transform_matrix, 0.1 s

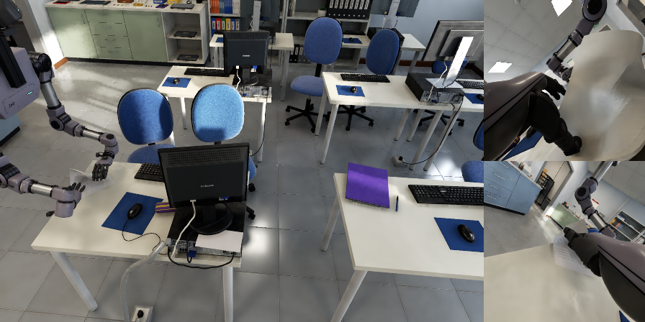R 333 -213 783, -18 33 -93, -44 81 38, 28, tips 55 104 74, 30 140 101, 5 153 102, -20 145 97, -44 119 89. L 362 -18 787, 12 -69 -71, -12 70 -70, 84, tips 15 3 122, 25 -96 126, 5 -96 125, -15 -96 122, -38 -94 107. Base. Camera 1367 -1111 1979, -13 76 -64, 98 18 2
right matrix: -0.879 -0.441 -0.182 0.333 -0.477 0.814 0.331 -0.213 0.002 0.378 -0.926 0.783; gripper: 0.028; thumb: 0.055 0.104 0.074; index: 0.030 0.140 0.101; middle: 0.005 0.153 0.102; ring: -0.020 0.145 0.097; little: -0.044 0.119 0.089
left matrix: -0.985 -0.121 0.125 0.362 -0.174 0.699 -0.694 -0.018 -0.003 -0.705 -0.710 0.787; gripper: 0.084; thumb: 0.015 0.003 0.122; index: 0.025 -0.096 0.126; middle: 0.005 -0.096 0.125; ring: -0.015 -0.096 0.122; little: -0.038 -0.094 0.107
base: 0.000 0.000 0.000

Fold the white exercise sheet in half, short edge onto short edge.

right matrix: -0.859 -0.469 -0.204 0.340 -0.512 0.788 0.342 -0.207 0.000 0.398 -0.917 0.746; thumb: 0.056 0.103 0.075; index: 0.031 0.143 0.097; little: -0.044 0.122 0.086
left matrix: -0.985 -0.120 0.124 0.360 -0.172 0.695 -0.698 -0.018 -0.003 -0.709 -0.706 0.784; gripper: 0.093; thumb: 0.014 0.012 0.120; little: -0.038 -0.095 0.107
